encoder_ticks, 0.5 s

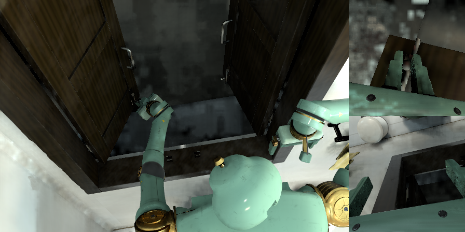R joints 121 53 -78 141 -92 121 -129, 225 -192 1328, 0 0 -100, 0 100 0, 110. L joints 46 4 -29 43 -9 -65 98, 679 276 979, 65 46 -60, -65 75 -14, 13. Torso joints 491. Camera -139 159 2324, 47 -2 -88, -15 -99 -6
3425,2654,1165,3648,996,3424,577,110,2572,2097,1717,2542,1951,1310,3162,13,491

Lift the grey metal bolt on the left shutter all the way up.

3425,2654,1166,3649,997,3424,578,110,2557,2105,1745,2628,1982,1246,3124,0,491
